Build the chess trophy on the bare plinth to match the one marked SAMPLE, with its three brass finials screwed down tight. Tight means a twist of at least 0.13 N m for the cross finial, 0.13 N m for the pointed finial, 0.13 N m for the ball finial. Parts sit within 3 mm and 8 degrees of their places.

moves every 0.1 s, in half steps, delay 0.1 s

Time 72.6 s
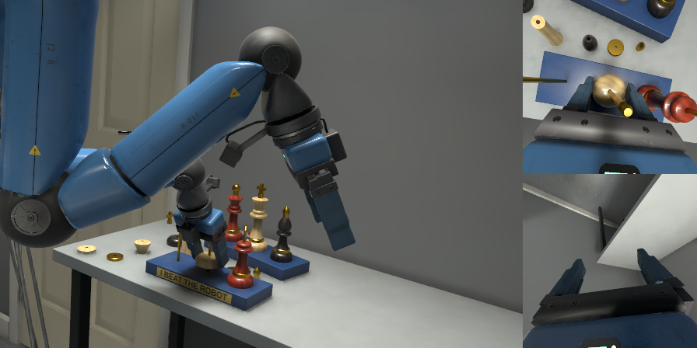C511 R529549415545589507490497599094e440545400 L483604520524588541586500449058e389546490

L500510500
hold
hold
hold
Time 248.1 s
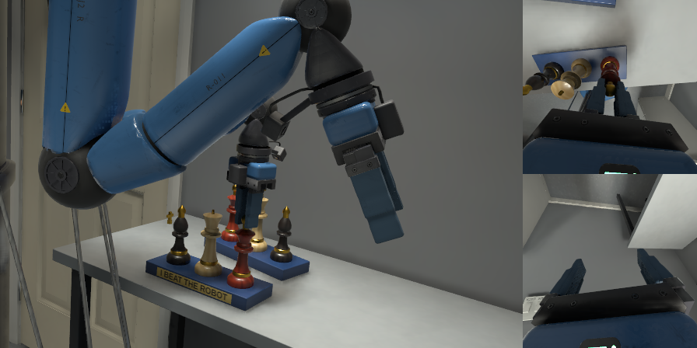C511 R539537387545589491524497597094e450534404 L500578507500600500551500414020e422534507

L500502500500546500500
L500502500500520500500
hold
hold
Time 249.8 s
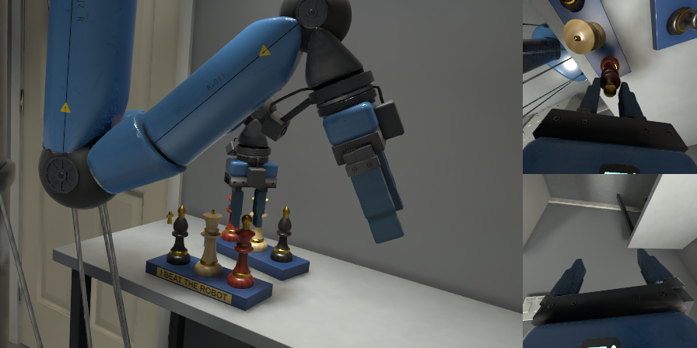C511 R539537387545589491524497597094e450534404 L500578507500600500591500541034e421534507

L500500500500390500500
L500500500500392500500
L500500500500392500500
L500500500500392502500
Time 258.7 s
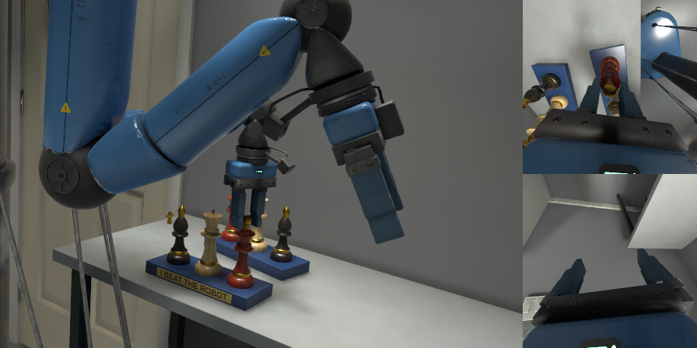C511 R539537387545589491524497597094e450534404 L500578507500600500420500440034e421534507

hold
hold
hold
L500500500500506502500
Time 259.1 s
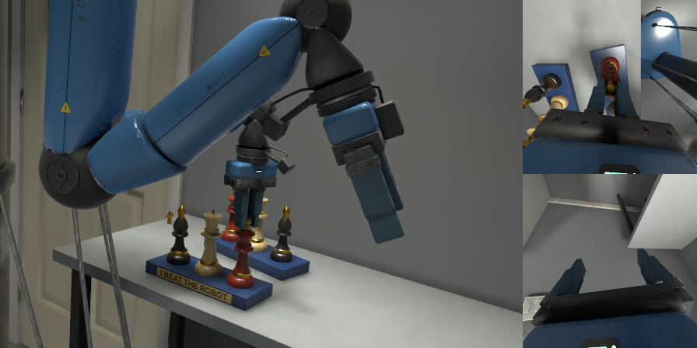C511 R539537387545589491524497597094e450534404 L500578507500600500420500440020e421534507

L500500500500530502500
L500500500500558500500
L500500500500584500500
L500500500500600500500
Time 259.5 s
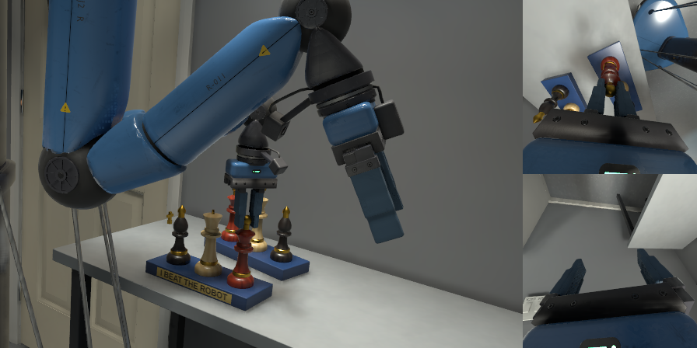C511 R539537387545589491524497597094e450534404 L500578507500600500405500468020e421534507

L500500500500606500500
L500500500500608500500
L500500500500608500500
L500500500500608500500
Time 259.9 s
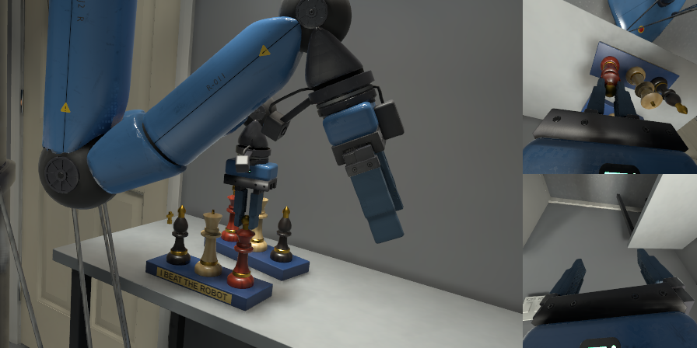C511 R539537387545589491524497597094e450534404 L500578507500600500412500547020e421534507

L500500500500608500500
L500500500500608500500
L500500500500608500500
L500500500500608500500
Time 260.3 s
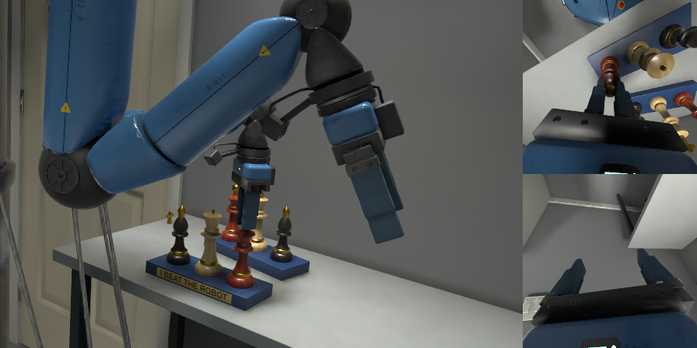C511 R539537387545589491524497597094e450534404 L500578507500600500474500597020e421534507

L500500500500608500500
L500500500500608500500
L500500500500608500500
L500500500500608500500
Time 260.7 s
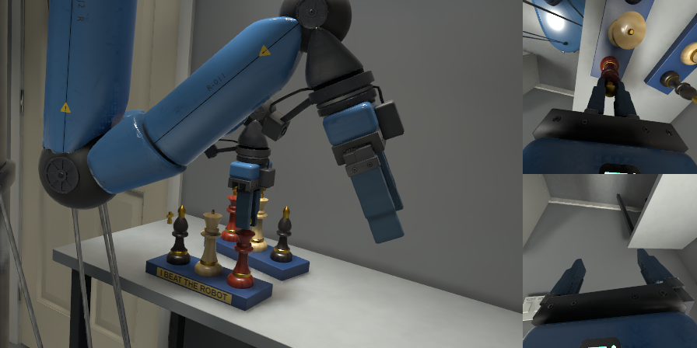C511 R539537387545589491524497597094e450534404 L500578507500600500553500585020e421534507

L500500500500610500500
L500500500500608500500
L500500500500608500500
L500500500500608500500
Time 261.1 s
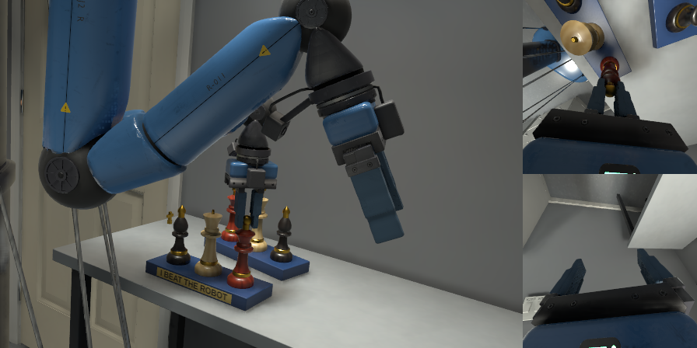C511 R539537387545589491524497597094e450534404 L500578507500600500598500518020e421534507

L500500500500608500500
L500500500500608500500
L500500500500608500500
L500500500500606500500
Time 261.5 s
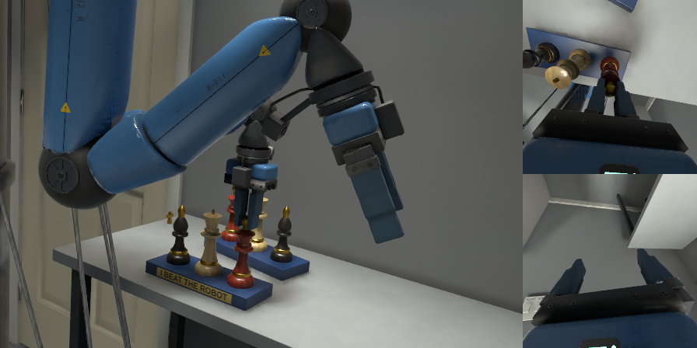C511 R539537387545589491524497597094e450534404 L500578507500600500580500440020e421534507

L500500500500592500500
L500500500500572500514
L500500500500546500500
L500500500500520500500
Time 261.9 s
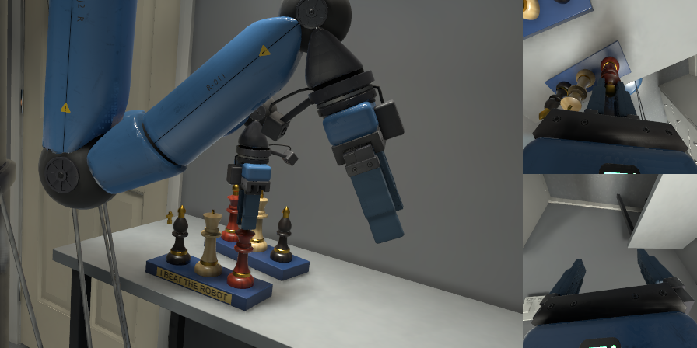C511 R539537387545589491524497597094e450534404 L500578507500600500527500404020e421534507

hold
hold
L500500500500500500500
hold
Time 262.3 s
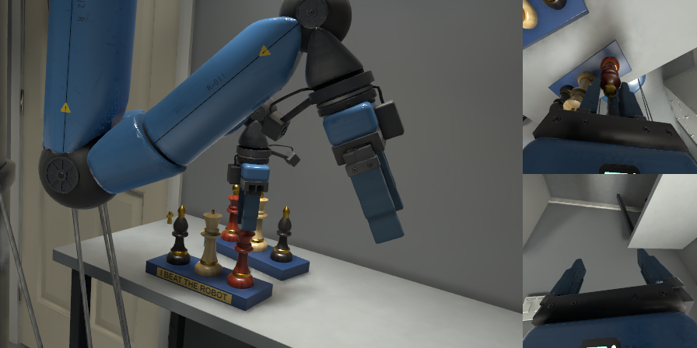C511 R539537387545589491524497597094e450534404 L500578507500600500524500403034e421534507

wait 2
L498500500500470500500
L498500500500438500500
L500500500500414500500
L500498500500398500500
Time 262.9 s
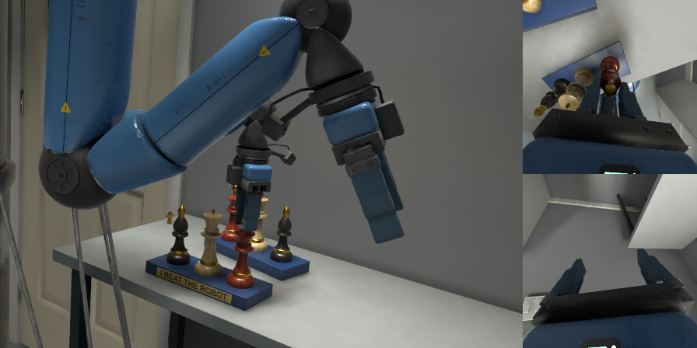C511 R539537387545589491524497597094e450534404 L500579507500600500553500415034e421534507

L500498500500394500500
L500500500500392500500
L500500500500392500500
L500500500500392500500
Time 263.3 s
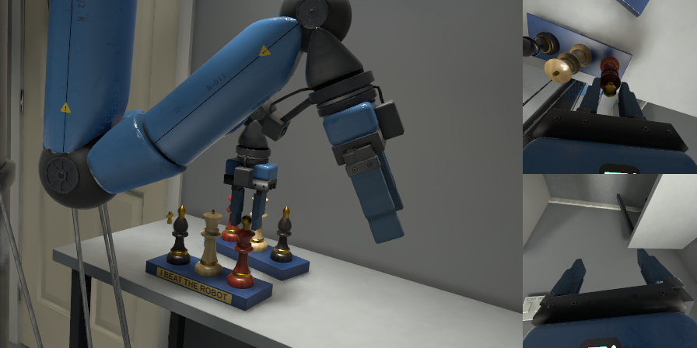C511 R539537387545589491524497597094e450534404 L500578507500600500598500481034e421534507

L500500500500390500500
L500500500500390500500
L500500500500392500500
L500498500500392500500
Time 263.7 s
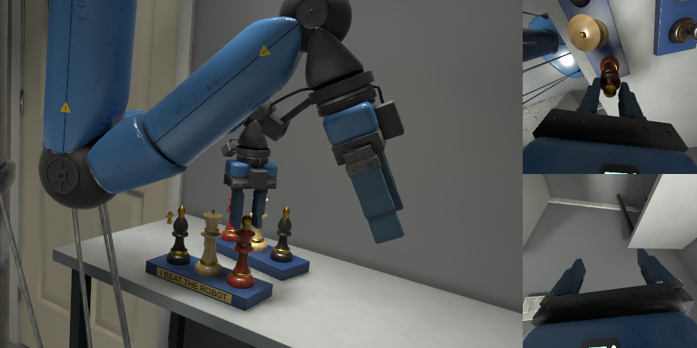C511 R539537387545589491524497597094e450534404 L500579507500600500586500551034e421534507

L500498500500392500500
L500500500500392500500
L500500500500390500500
L500500500500390500500
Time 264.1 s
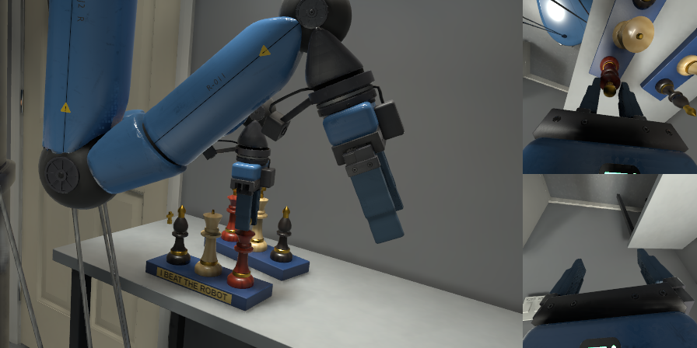C511 R539537387545589491524497597094e450534404 L500578507500600500511500599034e421534507

L500500500498392500500
L500500500498392500500
L500498500500392500500
L500498498500392500500
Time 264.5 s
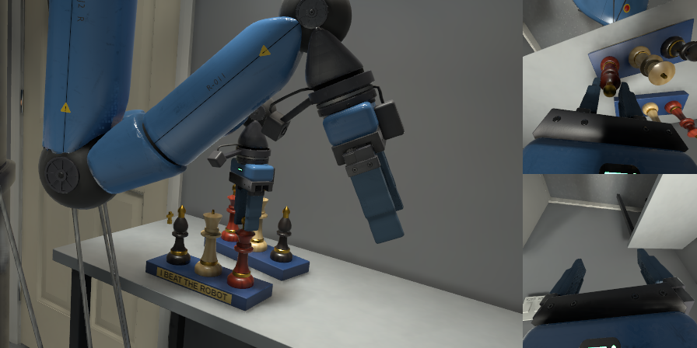C511 R539537387545589491524497597094e450534404 L500579507500600500434500575034e421534507

L500500498500392500500
L498500500500392500500
L500500500500390500500
L500500500500392500500
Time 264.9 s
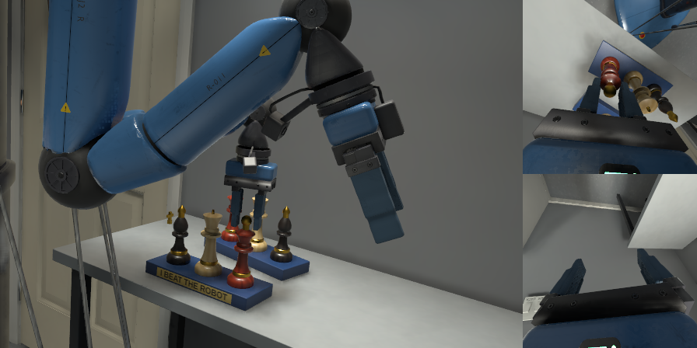C511 R539537387545589491524497597094e450534404 L500578507500600500401500513034e421534507

L500500500500408500500
L500500500500428500500
L500500500500458500500
hold
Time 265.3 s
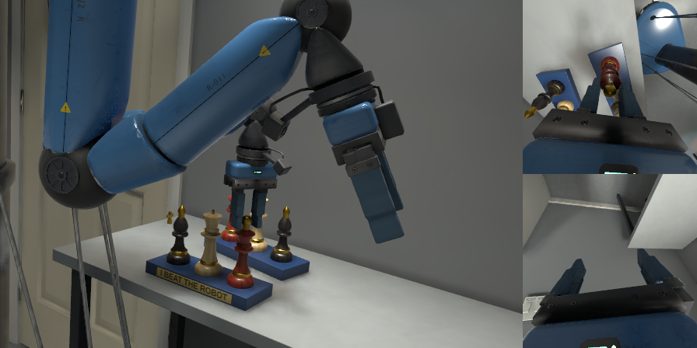C511 R539537387545589491524497597094e450534404 L500579507500600500418500443034e421534507

L498498500500498500500
L498498500500500500466
L500500500
hold
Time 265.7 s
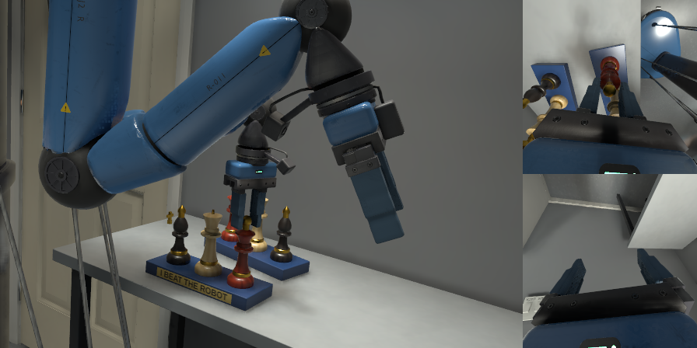C511 R539537387545589491524497597094e450534404 L500578507500600500420500440034e421534507

hold
hold
hold
L500500500500506500500
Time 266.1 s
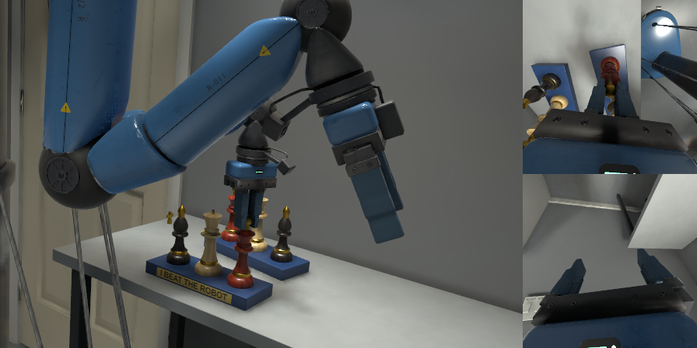C511 R539537387545589491524497597094e450534404 L500578507500600500420500440020e421534507

L500500500500530500500
L500500500500558500500
L500500500500584500500
L500500500500600500500
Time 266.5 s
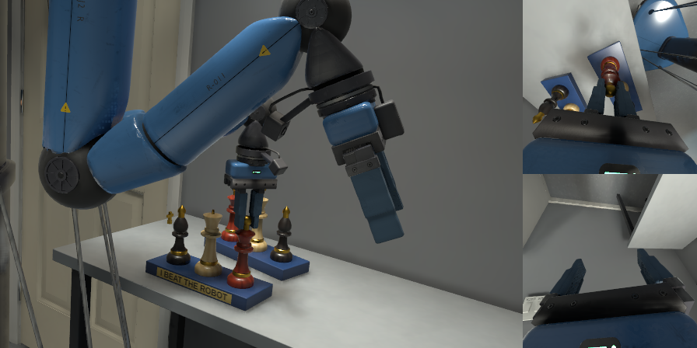C511 R539537387545589491524497597094e450534404 L500578507500600500403500477020e421534507

L500500500500606500500
L500500500500608500500
L500500500500608500500
L500500500500608500500
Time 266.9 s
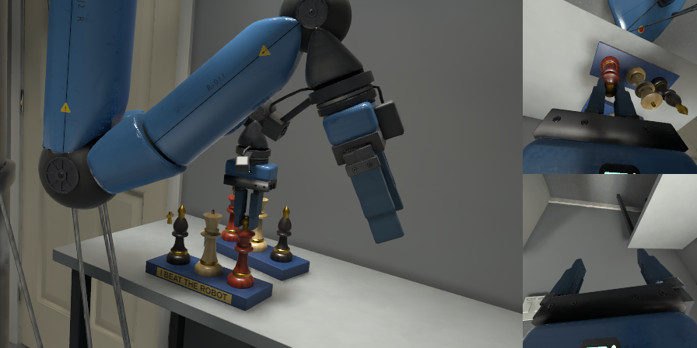C511 R539537387545589491524497597094e450534404 L500579507500600500417500556020e421534507

L500500500500608500500
L500500500500608500500
L500500500500608500500
L500500500500608500500
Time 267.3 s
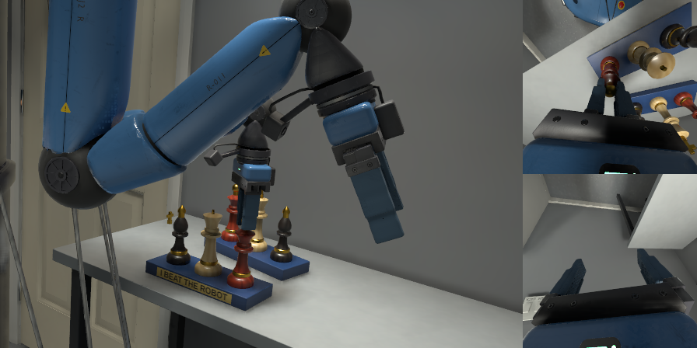C511 R539537387545589491524497597094e450534404 L500579507500600500474500597020e421534507

L500500500500608500500
L500500500500608500500
L500500500500608500500
L500500500500608500500
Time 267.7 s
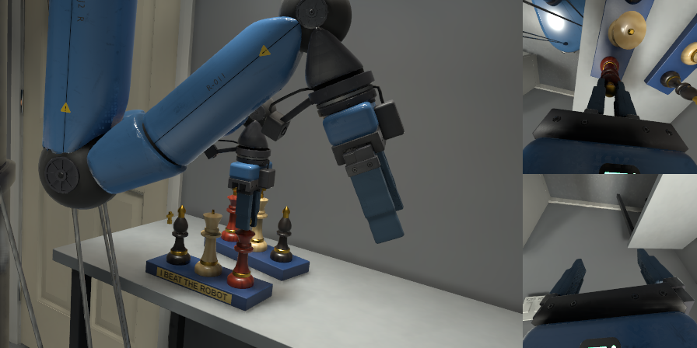C511 R539537387545589491524497597094e450534404 L500579507500600500562500578020e421534507

L500500500500608500500
L500500500500608500500
L500500500500608500500
L500500500500608500500
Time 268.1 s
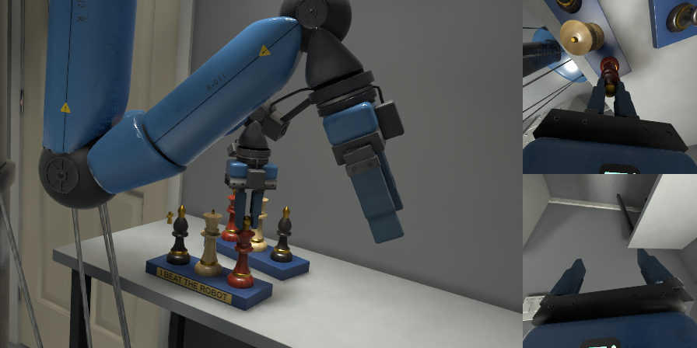C511 R539537387545589491524497597094e450534404 L500579507500600500598500518020e421534507

L500500500500608500500
L500500500500608500500
L500500500500608500500
L500500500500606500500
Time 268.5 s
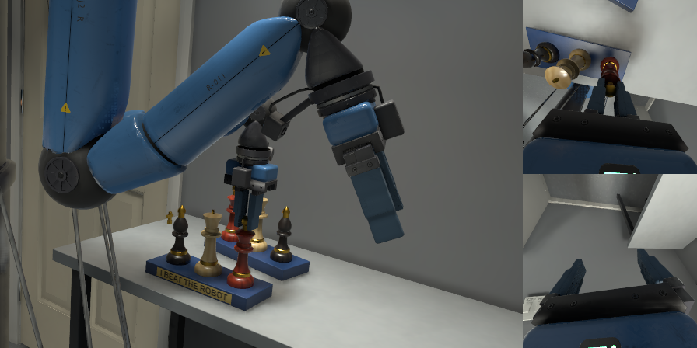C511 R539537387545589491524497597094e450534404 L500579507500600500574500432020e421534507

L500500500500592500500
L500500500500574500514
L500500500500546500500
L500500500500520500500
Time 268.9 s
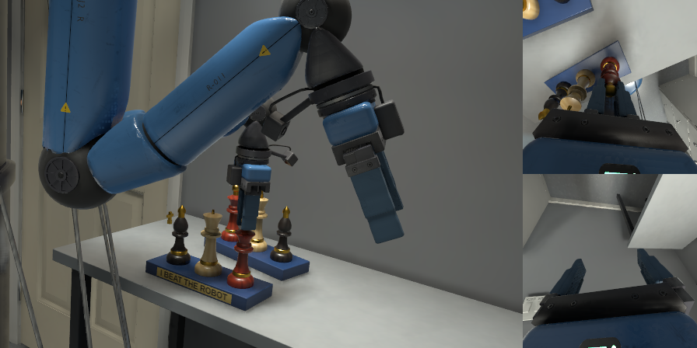C511 R539537387545589491524497597094e450534404 L500579507500600500530500404021e421534507

L500500500500506500500
L500500500500502500500
hold
hold
hold
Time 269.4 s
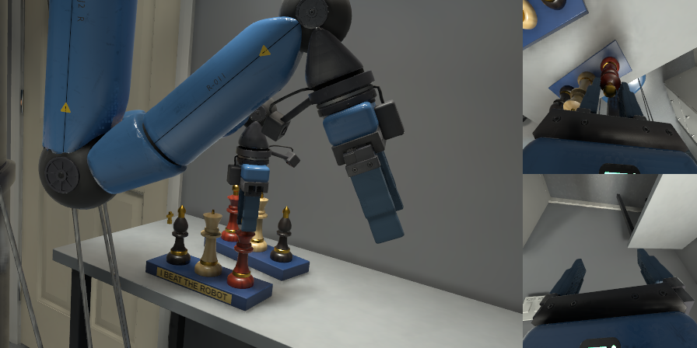C511 R539537387545589491524497597094e450534404 L500579507500600500524500403034e421534507

hold
L498500500500470500500
L498500500500440500500
L500500500500418500500
L500500500500404500500
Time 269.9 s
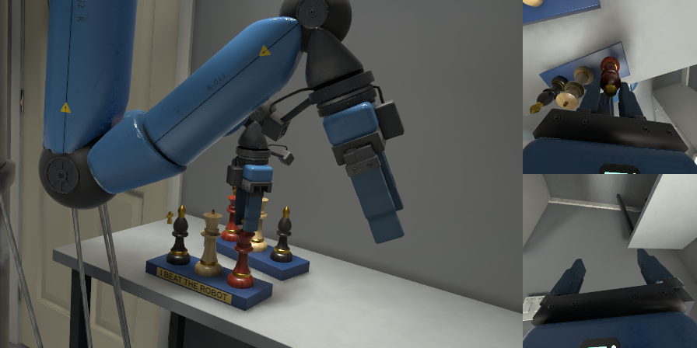C511 R539537387545589491524497597094e450534404 L500579507500600500552500415034e421534507

L500502500500398500500
L500502500500396500500
L500502500500396500500
L500502500500396500500
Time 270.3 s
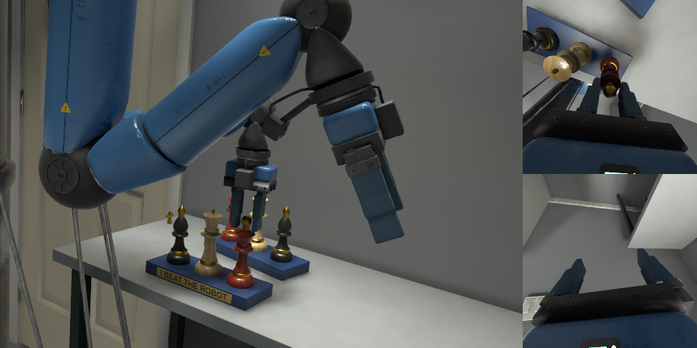C511 R539537387545589491524497597094e450534404 L500579507500600500597500476034e421534507

L500502500500396500500
L500502500500396500500
L500500500500396500500
L500500500500396500500
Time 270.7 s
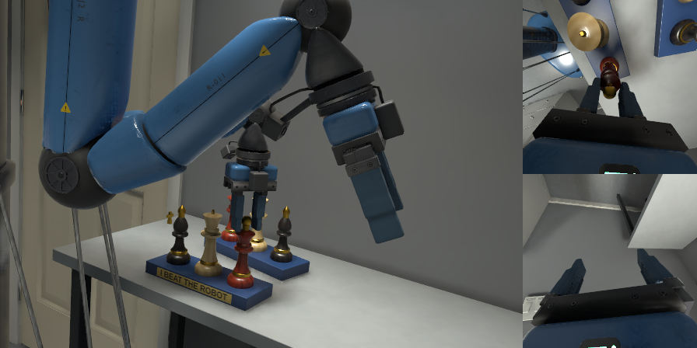C511 R539537387545589491524497597094e450534404 L500580507500600500579500561034e421534507

L498502500500396502500
L498502498500394502500
L500500500500396500500
L500502500500396498500
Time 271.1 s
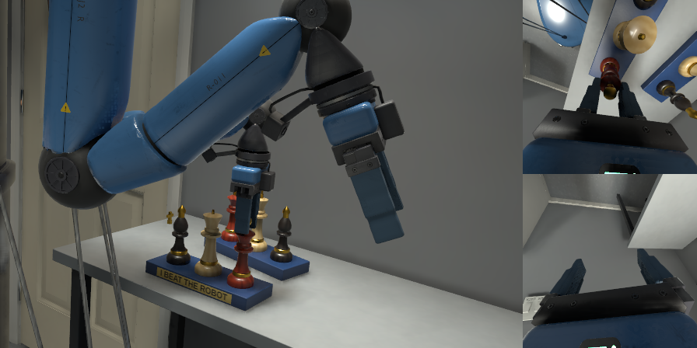C511 R539537387545589491524497597094e450534404 L500580507500600500522500598034e421534507

L500502500500396500500
L500500500500398500500
L500500500500412500500
L500502500500430500500
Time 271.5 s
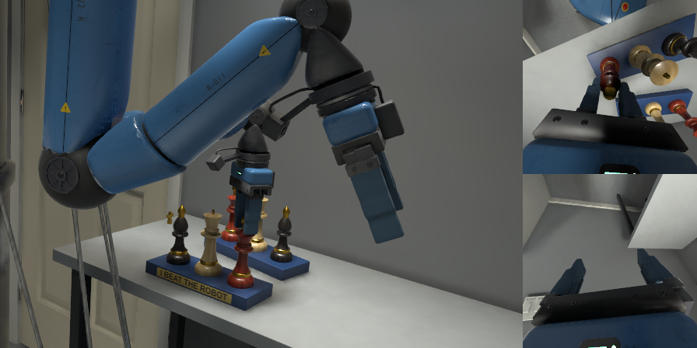C511 R539537387545589491524497597094e450534404 L500580507500600500441500581034e421534507

L500500500500460500500
hold
L500500500500498500500
L500500500500500500466
